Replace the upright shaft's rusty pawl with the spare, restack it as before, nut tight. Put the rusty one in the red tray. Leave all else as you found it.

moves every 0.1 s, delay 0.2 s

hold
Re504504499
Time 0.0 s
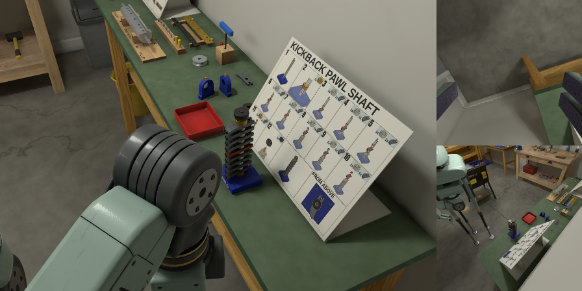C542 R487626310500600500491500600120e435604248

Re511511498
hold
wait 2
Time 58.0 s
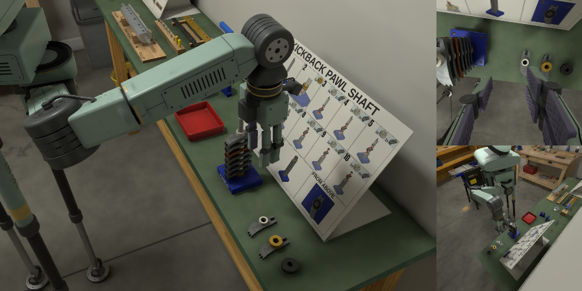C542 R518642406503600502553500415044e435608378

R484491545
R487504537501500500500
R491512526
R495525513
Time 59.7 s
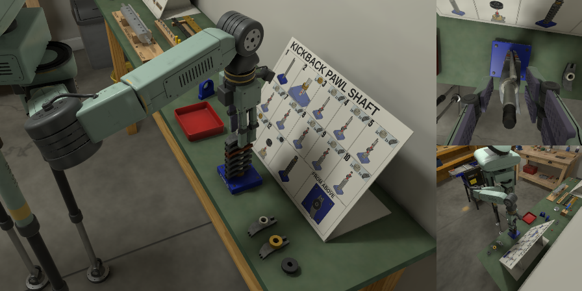C542 R510654431504600503553500415038e435610378

hold
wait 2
R500489500
R500477500499500501500
R500465500
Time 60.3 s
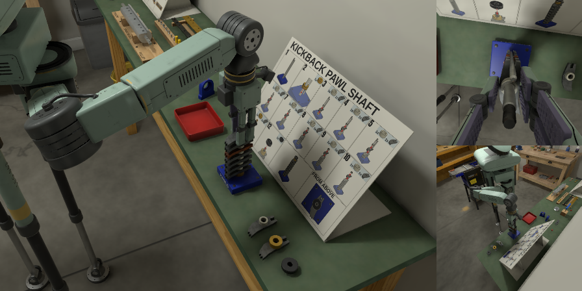C542 R510654431504600503553500415027e435610378

R500459500499500502500
R501456499498500502500
R501461496498500502500
R503475485
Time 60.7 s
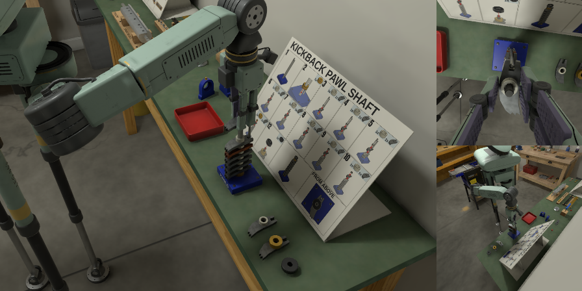C542 R510640431502600502553500415027e436604381

R506489473
R510501461500500501500
R510510457
R508526464
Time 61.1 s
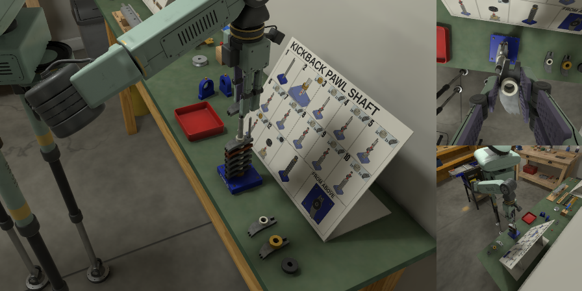C542 R511629425501600500553500415027e436599384

R505541476
R503551488
R502555493
R501555495
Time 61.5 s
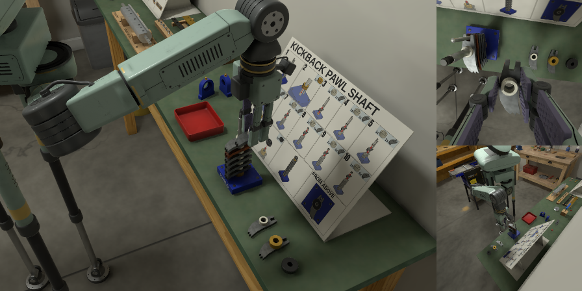C542 R515639410500600501553501415027e435606379

R501556496
R501556497
R501554499
R500547499
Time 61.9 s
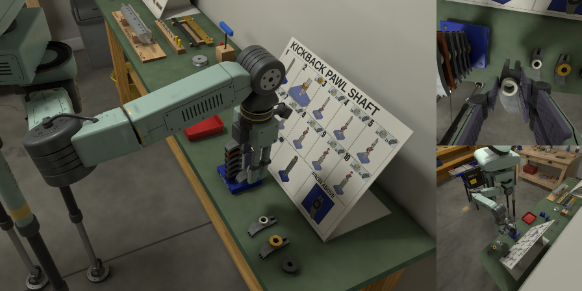C542 R516663407500600500553500415027e433618374

R499538500
R500526500
R500517500
R500508500
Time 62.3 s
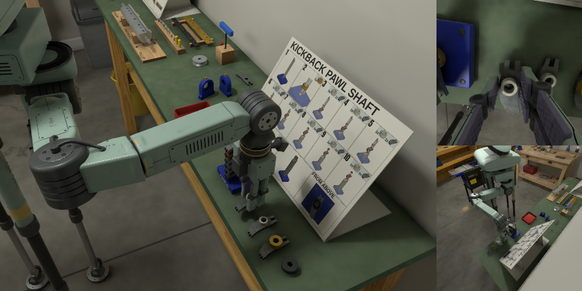C542 R516684407500600500553500415027e433628371

R500503500500500500517
hold
hold
hold
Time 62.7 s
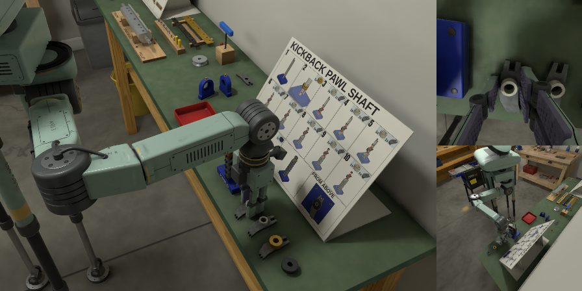C542 R516689407500600500553500415027e433630371

hold
hold
hold
hold
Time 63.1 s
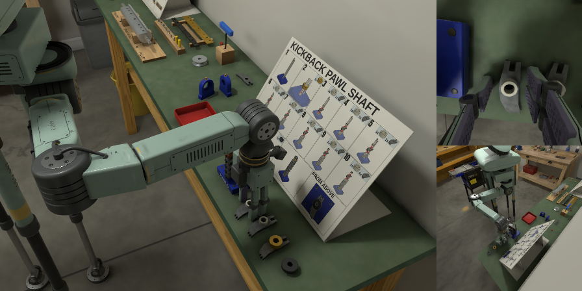C542 R516689407500600500553500415044e433630371

R500490500
R500478500
R499464500
R499453500
R500448501500500499500
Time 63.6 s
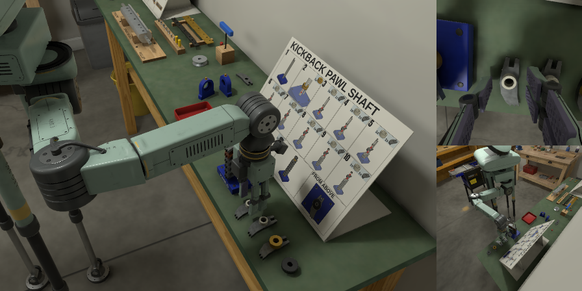C542 R516682407500600500553500415044e433628371

R500446503
R499444505501500499500
R499444506
R499447507501500499500
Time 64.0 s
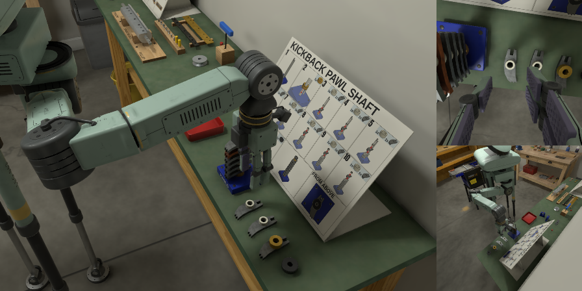C542 R515659407501600500553500415044e432617374

R498449511
R494460522501500499500
R492473534
R491487541
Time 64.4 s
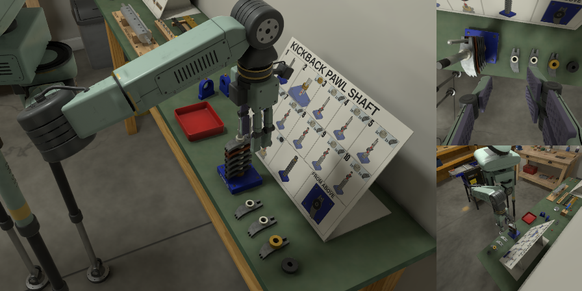C542 R514637412503600502553500415044e433606378

R491499540
R493512529
R496524516
R499535505
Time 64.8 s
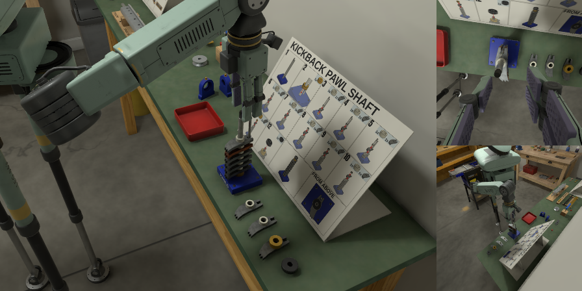C542 R510632428504600502553500415044e435601382

R500541501
R500540500
R500536500
R500525500
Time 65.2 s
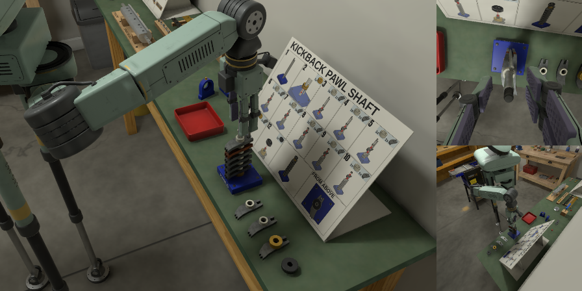C542 R510648431503600502553500415044e435606380

R500517500
R500509500
hold
hold
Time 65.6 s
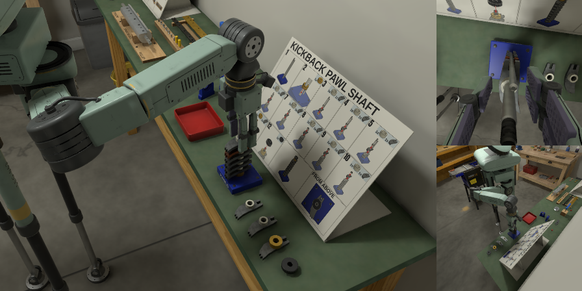C542 R510658431503600502553500415044e435611377

R500499500500500500481
hold
R500500500
hold
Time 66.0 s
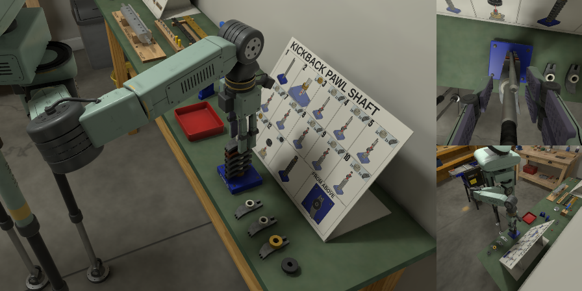C542 R510658431503600502553500415039e435612377

hold
hold
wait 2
R500490500
R500479500
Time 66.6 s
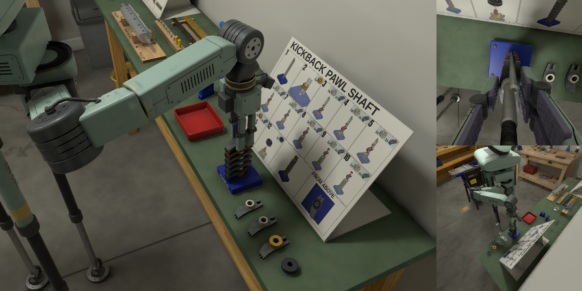C542 R510658431503600502553500415027e435612377

R500467500499500501500
R500460500
R500456500499500502500
R500458501499499502500
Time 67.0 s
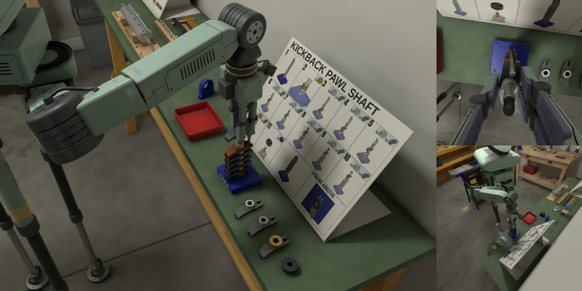C542 R510648431502600502553500415027e436608379

R497465503
R494472508499500501500
R486484519
R479496530e503501501
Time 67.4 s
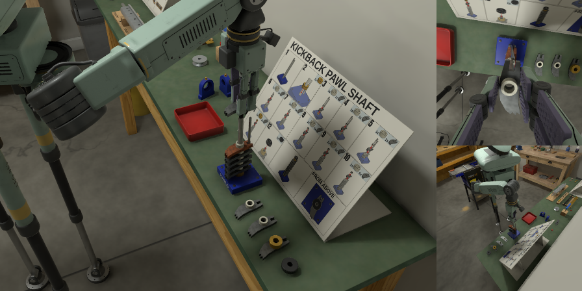C542 R509631432501600501554500416027e437600384

R476508533e507512496
R478518531e505511496
R484533522e502512494
R491545512
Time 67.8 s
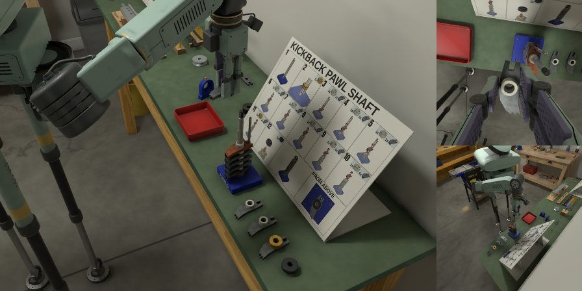C542 R500631444500600500554500416027e438599385

R495552506
R497553504
R498553503
R498553502
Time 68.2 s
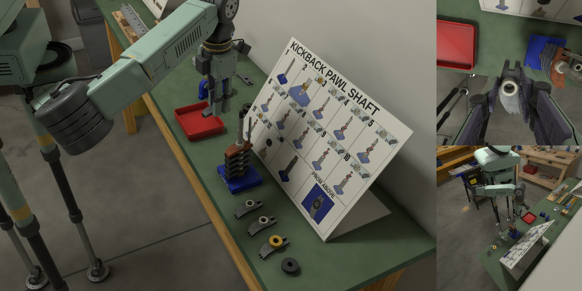C542 R496650449500600500554500416027e439606382

R498553502
R499552501
R500543501
R500534500
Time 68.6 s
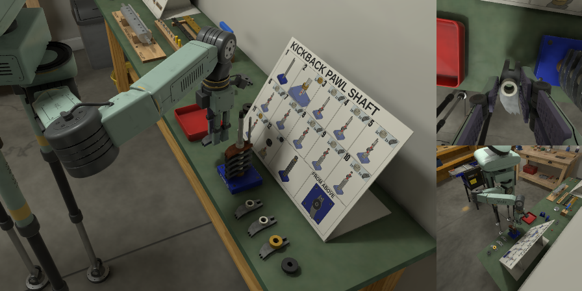C542 R496674450500600500554500416027e441615378

R500524500
R499516500
R500507500
R500502500500500500517
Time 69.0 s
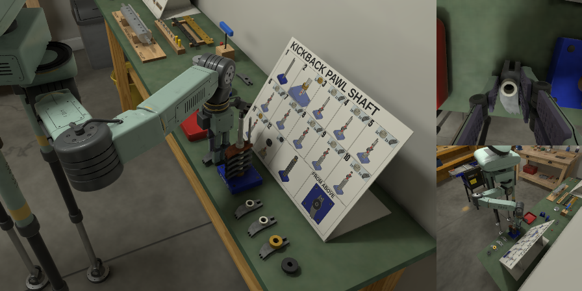C542 R496688450500600500554500416027e442622377

hold
hold
hold
hold
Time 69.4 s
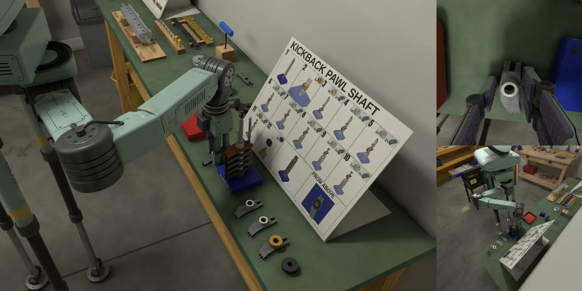C542 R496689450500600500554500416036e443623377

hold
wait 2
R500491500
R500479500
R500465499
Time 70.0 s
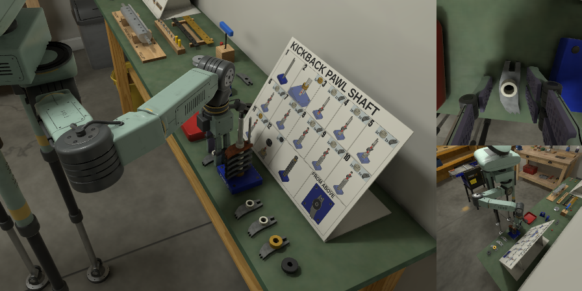C542 R496688450500600500554500416044e443623377

R500456499
R501450499500499499500
R501449499501499499500
R502448498501498498500
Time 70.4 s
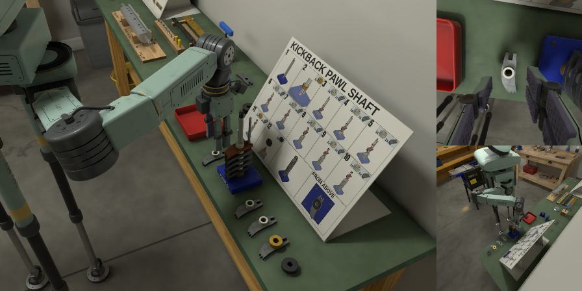C542 R496672450500600500554500416044e441617378

R502447497502497497500
R503446496502497497500
R504450494502497498500
R507457485502497498500
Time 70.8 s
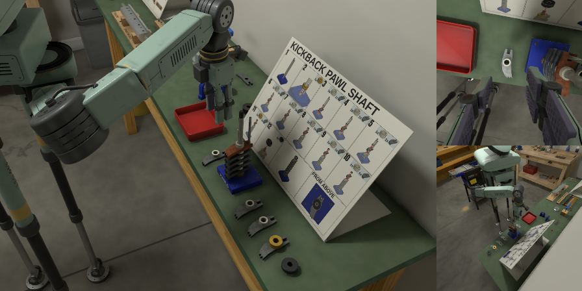C542 R496649449504600503557500418044e437608379

R510467474501498498500
R514481463
R516494458500499500500
R514505465
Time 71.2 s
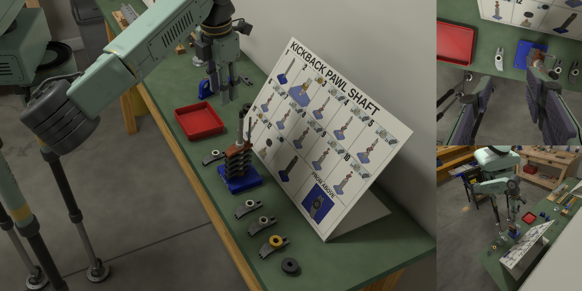C542 R500632441507600505559500420044e434604380

R509514476
R504526488
R502536496
R501542500
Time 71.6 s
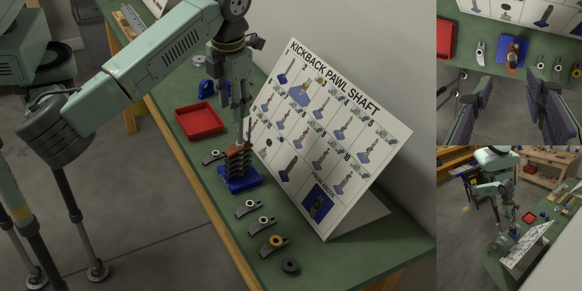C542 R505636428507600506560501420044e432608377

R500542501
R499538500
R500532500
R500524500
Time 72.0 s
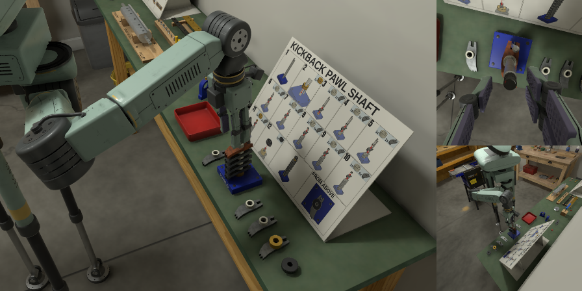C542 R505653428507600505560500420044e431617373

R500517500
R500508500
hold
hold
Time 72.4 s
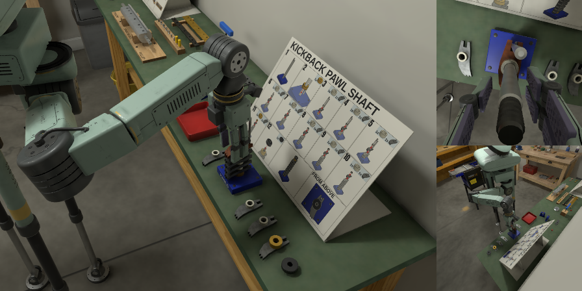C542 R505663427507600505560500420044e430622371

R500499500500500500481
hold
R500500500
hold
hold
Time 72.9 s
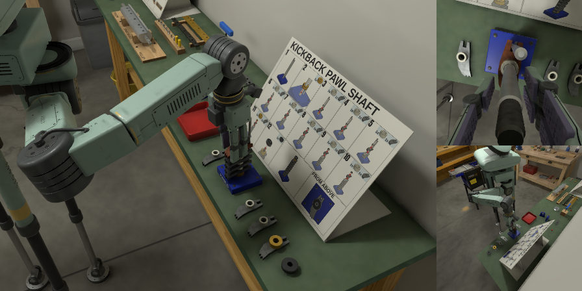C542 R505663427507600505560500420034e430622371

hold
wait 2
R500490500
R500478500
R500465500
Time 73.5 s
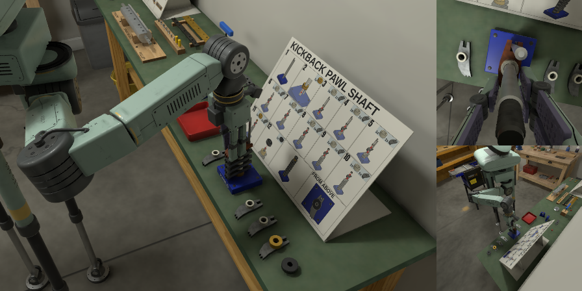C542 R505663427507600505560500420026e430622371

R500458500
R500455500
R500454500
R499458501
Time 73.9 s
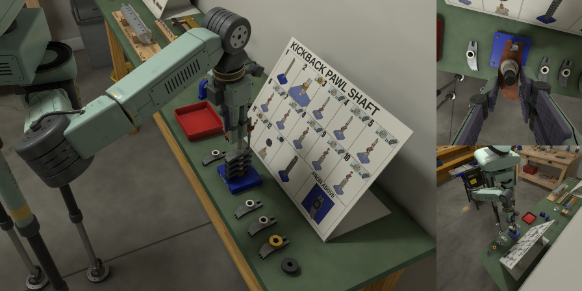C542 R505647427507600505560500420026e431616374

R498464505
R495477516
R491488528
R486496540
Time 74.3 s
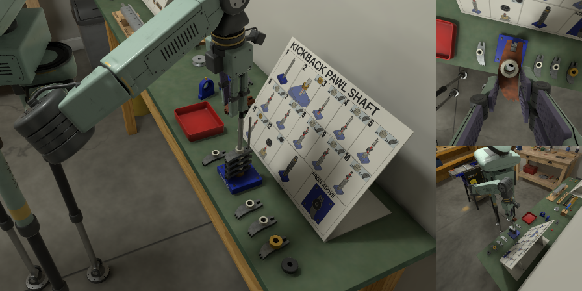C542 R504630429507600505560500420026e432607378

R483500548
R481507550
R480516548
R481527542e514504505
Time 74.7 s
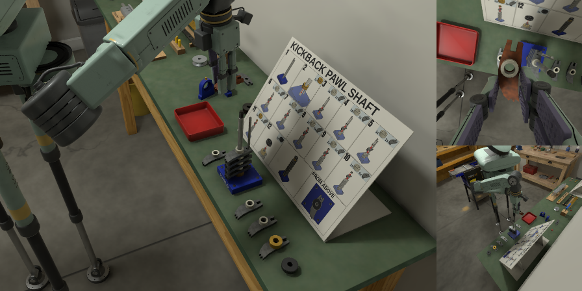C542 R498629447507600505560500420026e435601382

R481536538e523520501
R483541532e522522500
R482545531e518515503
R483544529e521519504
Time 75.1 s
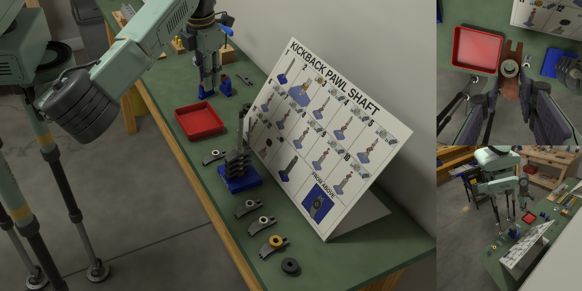C542 R489641465507600505560500420026e442603385

R482545529e526525506
R485545525e523522508
R488542520
R492535513
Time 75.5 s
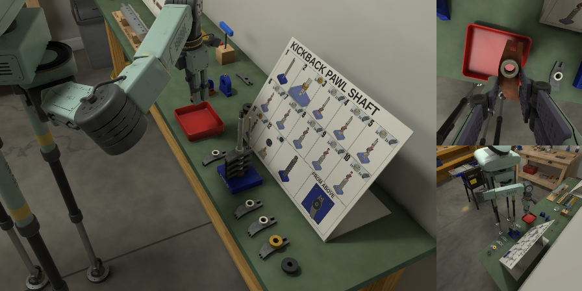C542 R482661477507600505560500420026e452611388

R496525506
R499512501
R500503500
hold
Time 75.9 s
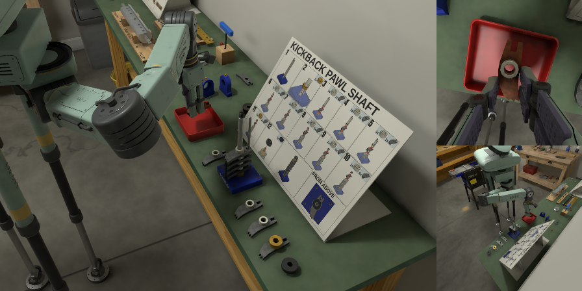C542 R479675482507600505560500420026e457616390

hold
R500507500
R500516500
R500523500
R500524500
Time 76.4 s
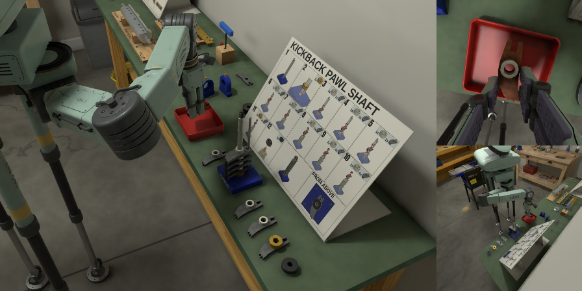C542 R479676482507600505560500420026e457617390

R499519500
R500512500
R500506500
R500503500500500500517
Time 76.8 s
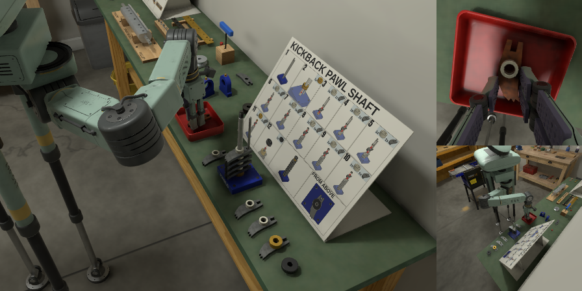C542 R479685482507600505560500420026e459620390

hold
hold
hold
hold
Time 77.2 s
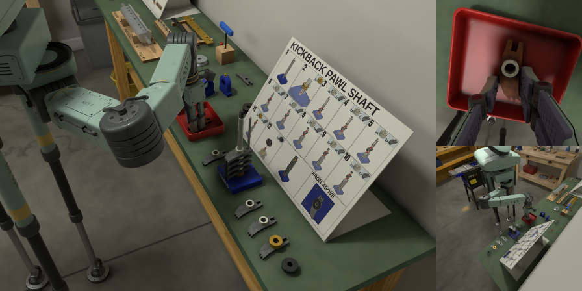C542 R479687482507600505560500420032e459621390

hold
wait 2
R505498502499500502500
R511496504497500504500
R513495505497500505500
